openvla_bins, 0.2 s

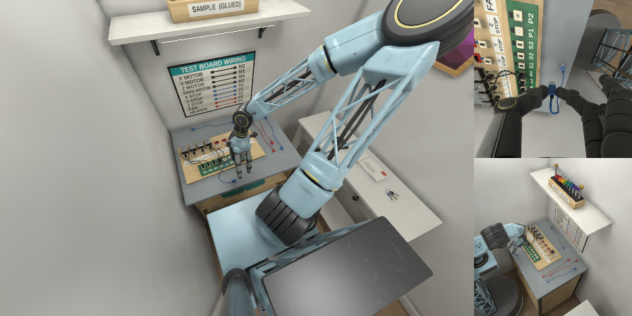R -10 0 836, -15 61 78, 48 74 -48, 10, tips 0 -20 176, 30 94 177, 0 14 176, -30 107 171. Base. Camera 901, 0 -54 -84

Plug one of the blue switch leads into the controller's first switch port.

122 126 144 121 122 136 0 128 131 127 128 128 128 128 124 126 128 128 128 128 128 128
